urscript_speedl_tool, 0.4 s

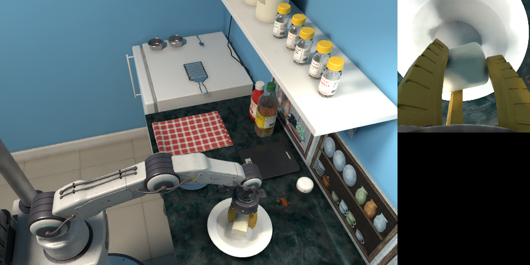R 135 1050 573, 0 100 0, 29 0 96, 59. Camera 1133, -1 73 68, 100 2 0

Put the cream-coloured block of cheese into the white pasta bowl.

speedl(in_tool([0.000, 0.002, 0.056, 0.00, 0.00, 0.00]), a=5)
rq_move(129)
